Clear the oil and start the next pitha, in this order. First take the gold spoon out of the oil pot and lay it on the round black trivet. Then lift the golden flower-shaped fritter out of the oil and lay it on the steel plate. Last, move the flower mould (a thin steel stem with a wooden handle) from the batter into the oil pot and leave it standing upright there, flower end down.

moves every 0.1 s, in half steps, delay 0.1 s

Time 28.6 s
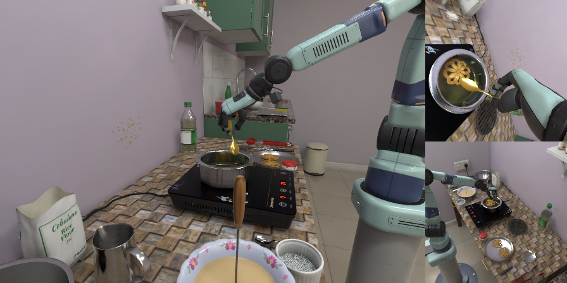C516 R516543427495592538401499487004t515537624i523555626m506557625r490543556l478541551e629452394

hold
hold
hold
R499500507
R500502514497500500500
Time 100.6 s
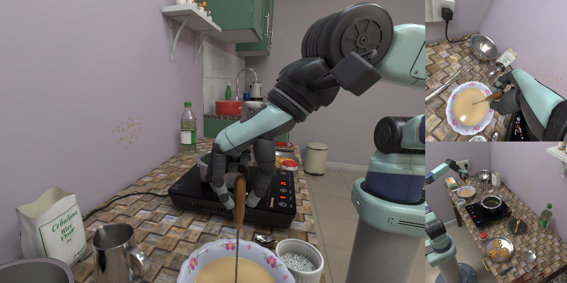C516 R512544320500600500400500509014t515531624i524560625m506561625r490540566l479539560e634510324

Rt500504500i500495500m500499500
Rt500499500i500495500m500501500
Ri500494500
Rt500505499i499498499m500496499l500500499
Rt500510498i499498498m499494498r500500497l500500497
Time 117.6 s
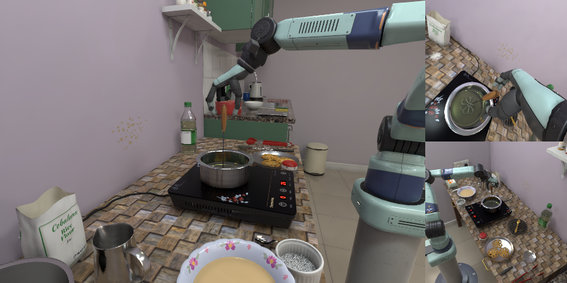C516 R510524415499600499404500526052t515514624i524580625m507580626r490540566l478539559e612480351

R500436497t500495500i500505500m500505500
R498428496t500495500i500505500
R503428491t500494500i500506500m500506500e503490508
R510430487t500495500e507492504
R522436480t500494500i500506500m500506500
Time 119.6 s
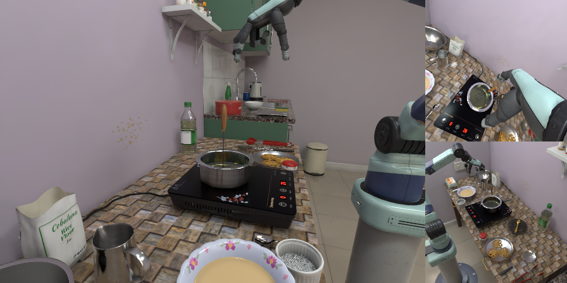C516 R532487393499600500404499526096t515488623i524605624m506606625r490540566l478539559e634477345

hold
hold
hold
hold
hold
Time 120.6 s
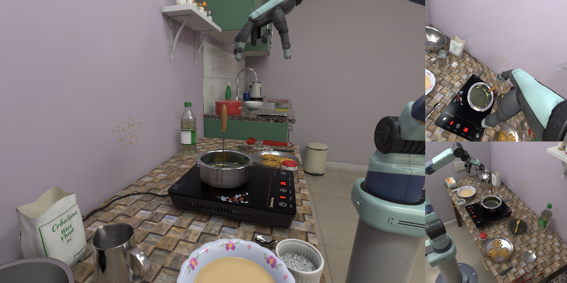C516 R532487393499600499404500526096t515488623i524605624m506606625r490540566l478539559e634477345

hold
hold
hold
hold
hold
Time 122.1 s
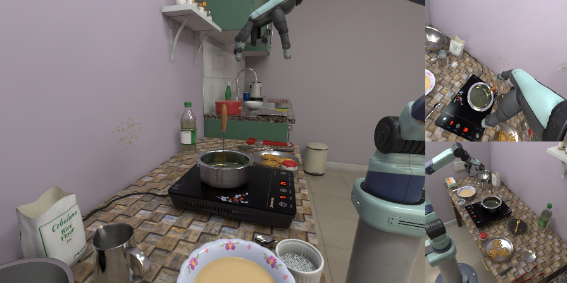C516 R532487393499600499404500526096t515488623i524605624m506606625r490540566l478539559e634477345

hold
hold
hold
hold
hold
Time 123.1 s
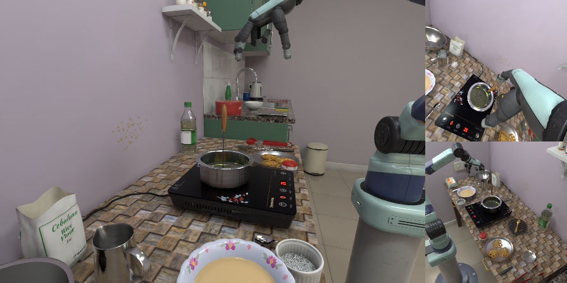C516 R532487393499600499404500526096t515488623i524605624m506606625r490540566l478539559e634477345

hold
hold
hold
hold
hold
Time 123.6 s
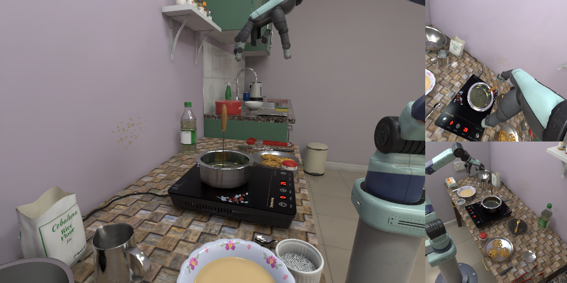C516 R532487393499600499404500526096t515488623i524605624m506606625r490540566l478539559e634477345

hold
hold
hold
hold
hold
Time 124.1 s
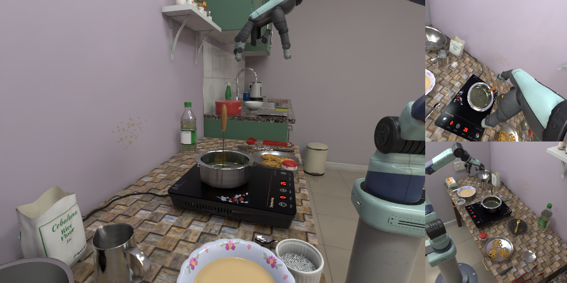C516 R532487393499600499404500526096t515488623i524605624m506606625r490540566l478539559e634477345

hold
hold
hold
hold
hold
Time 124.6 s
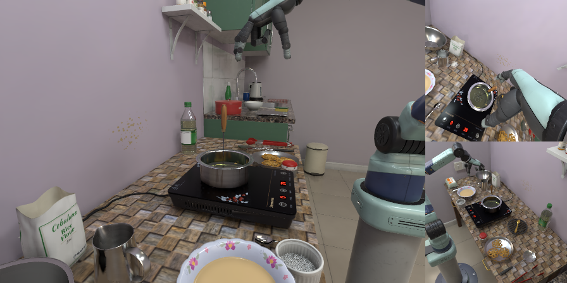C516 R532487393499600499404500526096t515488623i524605624m506606625r490540566l478539559e634477345

hold
hold
hold
hold
hold
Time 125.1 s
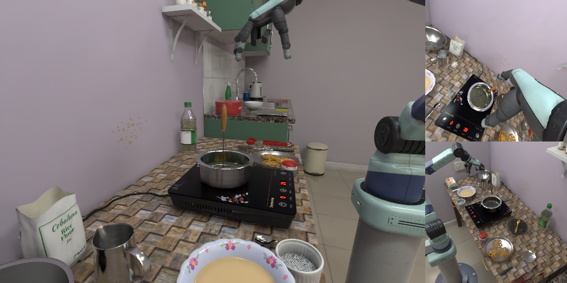C516 R532487393499600499404500526096t515488623i524605624m506606625r490540566l478539559e634477345

hold
hold
hold
hold
hold
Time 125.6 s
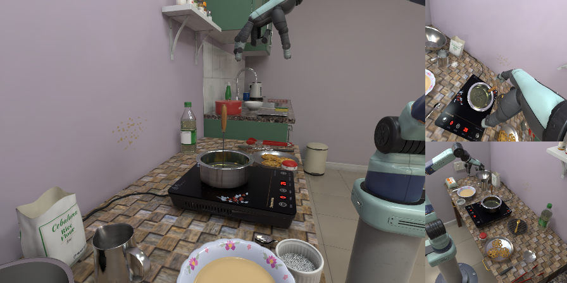C516 R532487393499600499404500526096t515488623i524605624m506606625r490540566l478539559e634477345

done
